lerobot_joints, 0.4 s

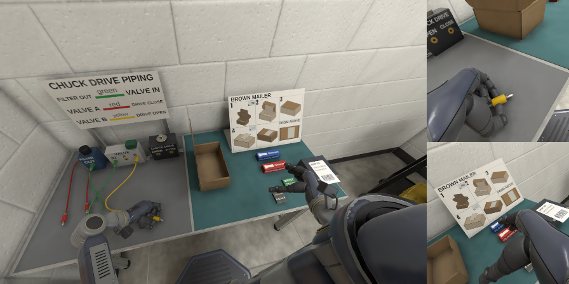R joints 79 -32 -3 144 55 -85 4, 312 -289 213, 64 47 -61, 60 -80 1, 96, tips 15 -12 123, 21 106 124, 4 106 125, -13 107 122, -28 104 102. L joints 14 -10 10 103 44 -86 -46, 336 172 -4, -19 -34 -92, -87 49 0, 3, tips 18 -32 106, 19 -58 107, 6 -43 74, -10 -40 66, -21 -39 60. Torso joints 617. Base. Camera 108 -16 675, 65 -14 -74, -20 -98 0
{"right_j1.pos": 79.3, "right_j2.pos": -31.7, "right_j3.pos": -2.7, "right_j4.pos": 144.3, "right_j5.pos": 54.9, "right_j6.pos": -85.1, "right_j7.pos": 3.7, "right_grip.pos": 100, "right_thumb_x.pos": 14.9, "right_thumb_y.pos": -12.0, "right_thumb_z.pos": 123.1, "right_index_x.pos": 21.1, "right_index_y.pos": 105.6, "right_index_z.pos": 124.2, "right_middle_x.pos": 3.9, "right_middle_y.pos": 106.3, "right_middle_z.pos": 125.3, "right_ring_x.pos": -12.6, "right_ring_y.pos": 106.7, "right_ring_z.pos": 121.6, "right_little_x.pos": -28.2, "right_little_y.pos": 104.3, "right_little_z.pos": 102.2, "left_j1.pos": 14.1, "left_j2.pos": -10.4, "left_j3.pos": 10.4, "left_j4.pos": 103.3, "left_j5.pos": 44.2, "left_j6.pos": -86.0, "left_j7.pos": -45.9, "left_grip.pos": 4, "left_thumb_x.pos": 18.2, "left_thumb_y.pos": -32.4, "left_thumb_z.pos": 105.8, "left_index_x.pos": 18.6, "left_index_y.pos": -58.3, "left_index_z.pos": 107.4, "left_middle_x.pos": 5.9, "left_middle_y.pos": -43.3, "left_middle_z.pos": 73.8, "left_ring_x.pos": -9.8, "left_ring_y.pos": -40.2, "left_ring_z.pos": 65.9, "left_little_x.pos": -21.4, "left_little_y.pos": -39.0, "left_little_z.pos": 59.6, "t1.pos": 617.2, "forward.pos": 0.0, "left.pos": 0.0, "turn_left.pos": 0.0}

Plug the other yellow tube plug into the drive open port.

{"right_j1.pos": 79.3, "right_j2.pos": -31.7, "right_j3.pos": -2.7, "right_j4.pos": 144.3, "right_j5.pos": 55.0, "right_j6.pos": -85.1, "right_j7.pos": 3.8, "right_grip.pos": 100, "right_thumb_x.pos": 14.9, "right_thumb_y.pos": -12.0, "right_thumb_z.pos": 123.1, "right_index_x.pos": 21.1, "right_index_y.pos": 105.6, "right_index_z.pos": 124.3, "right_middle_x.pos": 3.9, "right_middle_y.pos": 106.3, "right_middle_z.pos": 125.3, "right_ring_x.pos": -12.6, "right_ring_y.pos": 106.7, "right_ring_z.pos": 121.6, "right_little_x.pos": -28.2, "right_little_y.pos": 104.3, "right_little_z.pos": 102.2, "left_j1.pos": 14.0, "left_j2.pos": -9.6, "left_j3.pos": 10.0, "left_j4.pos": 106.6, "left_j5.pos": 43.4, "left_j6.pos": -87.8, "left_j7.pos": -41.5, "left_grip.pos": 0, "left_thumb_x.pos": 20.2, "left_thumb_y.pos": -51.4, "left_thumb_z.pos": 95.8, "left_index_x.pos": 22.4, "left_index_y.pos": -40.3, "left_index_z.pos": 96.6, "left_middle_x.pos": 6.5, "left_middle_y.pos": -43.3, "left_middle_z.pos": 68.5, "left_ring_x.pos": -9.8, "left_ring_y.pos": -40.1, "left_ring_z.pos": 60.7, "left_little_x.pos": -20.0, "left_little_y.pos": -39.4, "left_little_z.pos": 55.3, "t1.pos": 617.2, "forward.pos": 0.2, "left.pos": 0.0, "turn_left.pos": 0.0}
